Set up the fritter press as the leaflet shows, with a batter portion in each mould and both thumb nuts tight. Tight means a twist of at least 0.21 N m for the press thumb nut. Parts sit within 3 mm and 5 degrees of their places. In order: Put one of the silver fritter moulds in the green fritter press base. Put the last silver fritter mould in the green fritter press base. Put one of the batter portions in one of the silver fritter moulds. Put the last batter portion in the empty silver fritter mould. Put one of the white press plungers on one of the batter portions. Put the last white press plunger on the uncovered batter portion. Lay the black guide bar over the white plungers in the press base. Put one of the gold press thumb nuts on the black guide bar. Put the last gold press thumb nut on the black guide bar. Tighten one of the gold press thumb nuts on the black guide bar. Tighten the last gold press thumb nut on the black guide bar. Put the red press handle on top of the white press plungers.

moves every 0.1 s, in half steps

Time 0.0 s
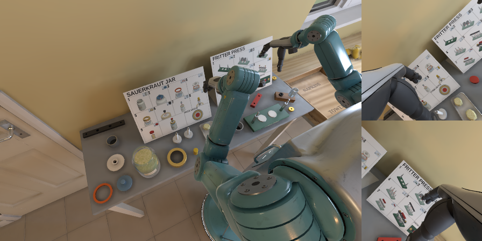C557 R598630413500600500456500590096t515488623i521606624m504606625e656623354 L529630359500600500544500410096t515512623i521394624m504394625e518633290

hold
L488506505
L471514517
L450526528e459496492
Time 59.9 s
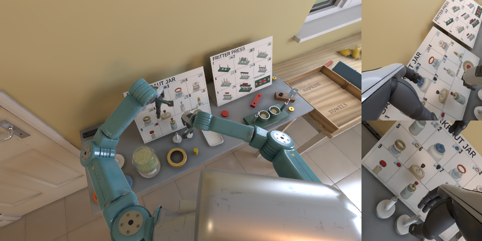C557 R502690361500600500457500590040t515520624i521575625m504574625e582646314 L471648367500600500495500400096t515512623i521394624m504394625e421640306

R500528500t500505500i500496500m500496500
R500520500m500496500
R500512500t500504500i500496500m500496500
Rt500504500i500496500m500496500
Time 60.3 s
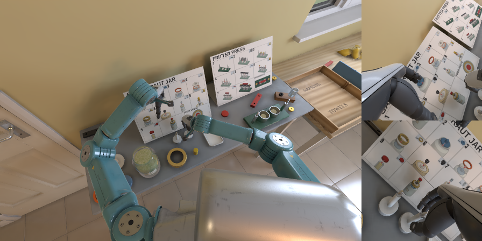C557 R502695361500600500457500590031t515525624i521570625m504570625e582649313 L471648367500600500495500400096t515512623i521394624m504394625e421640306

Ri500496500m500496500
Rt500504500i500496500m500496500
Rt500504500i500496500m500496500
Rt500504500i500496500m500496500
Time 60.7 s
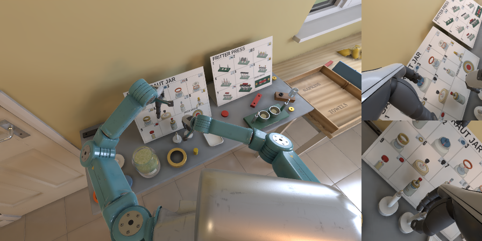C557 R502695361500600500457500590021t516529624i521565625m504565625e582649313 L471648367500600500495500400096t515512623i521394624m504394625e421640306

Rt499504500i500496500m500496500
Rt499504500i500496500m500496500
Rt500504500i500496500m500496500
Rt500504500i500496500m500496500
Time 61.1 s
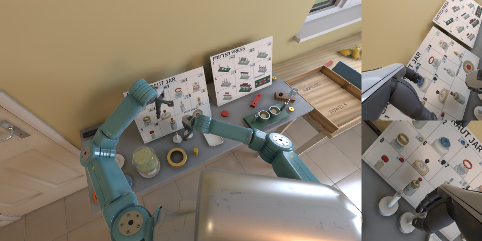C557 R502695361500600500457500590012t515534624i521560625m504560625e582649313 L471648367500600500495500400096t515512623i521394624m504394625e421640306

Rt500504500i500496500m500496500
R500496500t500499500m500495500
R498480499t500503499m500499500
R498462499t501510497i500495498m500499499
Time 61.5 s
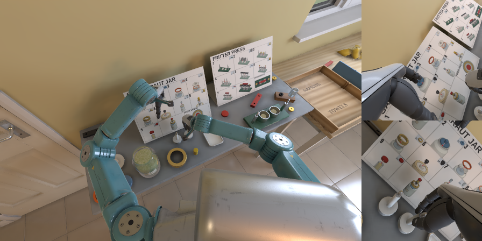C557 R502693361500600500457500590009t515534625i521557625m504557626e582648314 L471648367500600500495500400096t515512623i521394624m504394625e421640306

R498440499t502516495i500493497m500498498
R500424500t501514495
R501412503i499492497m500495498e498450512
R501414503t501512496e500438513
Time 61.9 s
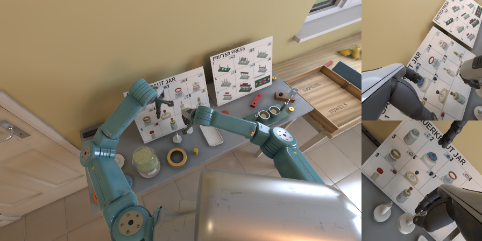C557 R502678361499600500457500590005t515538624i522558625m504558625e582641316 L471648367500600500495500400096t515512623i521394624m504394625e421640306

R502432501e503440513
R501456498e503460508
R500478500
R500492500
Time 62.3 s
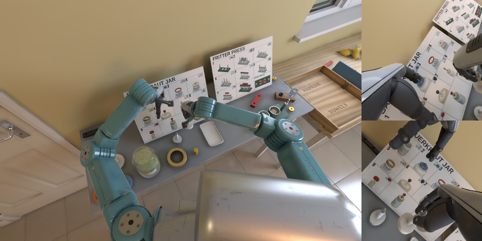C557 R502668361500600500457500590005t515537624i521557625m503557625e582632317 L471648367500600500495500400096t515512623i521394624m504394625e421640306

hold
hold
R508480502t501513496i499490497m501494498
R518458505t501514495m501494497
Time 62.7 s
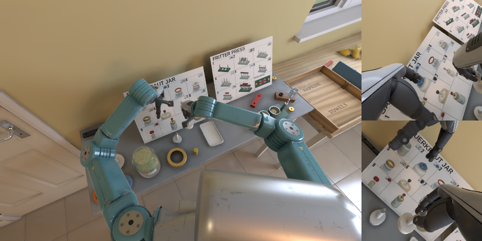C557 R503666361500600500457500590005t515537624i521557625m504557625e583631318 L471648367500600500495500400096t515512623i521394624m504394625e421640306

R547450509502502501500
R574456513
R596470518
R604486520501500498500
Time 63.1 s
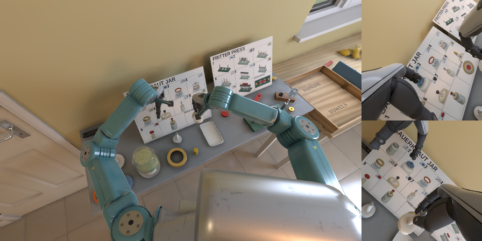C557 R517657364499600501457499591005t515537624i521557625m504557625e594628318 L471648367500600500495500400096t515512623i521394624m504394625e421640306

R608498522e590504483
R607500524502500501500e587502480
R608500522e583502475
R609500520500502500500
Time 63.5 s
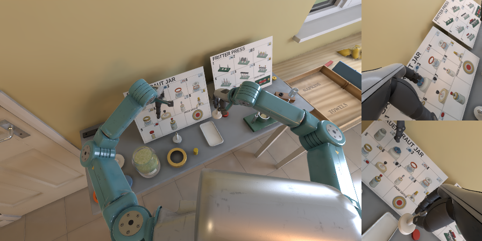C557 R540657369499600502458497590005t515537624i521557625m504557625e613629313 L471648367500600500495500400096t515512623i521394624m504394625e421640306

R608498522
R605500523501500498500
R607500524503500499500
R610502523
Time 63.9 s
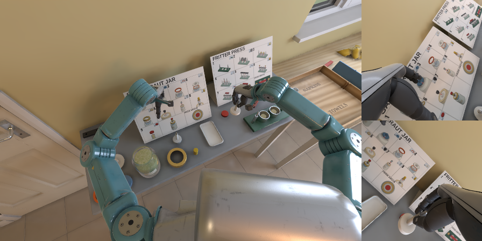C557 R563657374499600504458496591005t515537624i521557625m504557625e627631306 L471648367500600500495500400096t515512623i521394624m504394625e421640306

R608502522
R605500523500502500500
R607502524e539494468
R606508526503502499500e533498470
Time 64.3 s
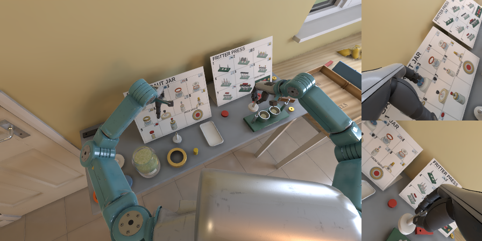C557 R586657379499600504459496591005t515537624i521557625m504557625e637631299 L471648367500600500495500400096t515512623i521394624m504394625e421640306

R603524524e528506472
R591546520
R571566514502500501500
R547578509
